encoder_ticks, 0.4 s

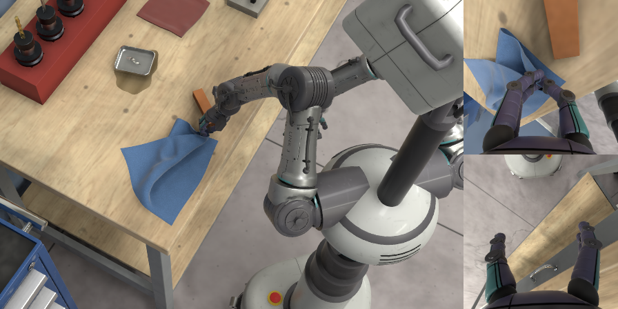R joints 129 -11 45 101 -44 -43 -16, 274 30 905, 0 0 -100, 0 100 0, 83, tips 0 -50 96, 8 49 97, -8 49 97. L joints 141 -18 -20 116 17 -24 59, 321 267 933, 7 34 -94, -20 -92 -35, 0, tips 0 2 97, 8 -2 98, -8 -2 97. Torso joints 313. Camera -440 510 2334, 43 -18 -88, -29 -96 5
3516,1928,2565,3199,1544,1563,1867,83,0,-50,96,8,49,97,-8,49,97,3648,1840,1823,3368,2240,1775,2722,0,0,2,97,8,-2,98,-8,-2,97,313

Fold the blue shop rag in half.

3516,1929,2565,3200,1543,1563,1867,83,0,-50,96,8,49,97,-8,49,97,3656,1842,1850,3390,2194,1795,2784,0,0,-14,86,8,12,90,-8,10,91,313
